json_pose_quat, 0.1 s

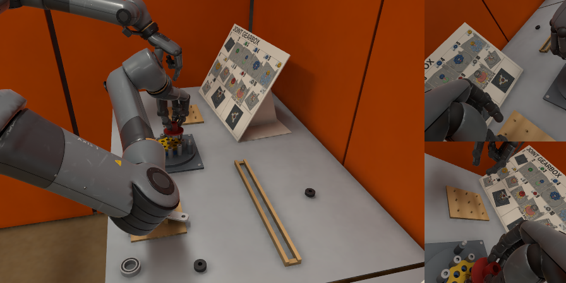R 511 74 106, 0 0 -100, 89 45 0, 15, tips 17 32 123, 25 64 125, 6 63 124, -13 42 57. L 601 279 164, 0 0 -100, -78 62 0, 9, tips 17 -28 124, 25 -64 125, 6 -44 75, -13 -40 67. Base. Camera 170 -708 559, 44 73 -52, 86 -51 0
{"right": {"position": [0.511, 0.074, 0.106], "rotation": [0.002, 0.522, 0.853, 0.001], "gripper": 0.015, "thumb": [0.017, 0.032, 0.123], "index": [0.025, 0.064, 0.125], "middle": [0.006, 0.063, 0.124], "ring": [-0.013, 0.042, 0.057]}, "left": {"position": [0.601, 0.279, 0.164], "rotation": [0.002, 0.435, -0.900, 0.001], "gripper": 0.009, "thumb": [0.017, -0.028, 0.124], "index": [0.025, -0.064, 0.125], "middle": [0.006, -0.044, 0.075], "ring": [-0.013, -0.040, 0.067]}, "base": [0.000, 0.000, 0.000]}

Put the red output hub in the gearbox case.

{"right": {"position": [0.498, 0.081, 0.089], "rotation": [0.002, 0.511, 0.859, 0.001], "gripper": 0.001, "thumb": [0.018, 0.040, 0.120], "index": [0.025, 0.058, 0.124], "middle": [0.006, 0.060, 0.123], "ring": [-0.013, 0.041, 0.058]}, "left": {"position": [0.601, 0.278, 0.164]}}
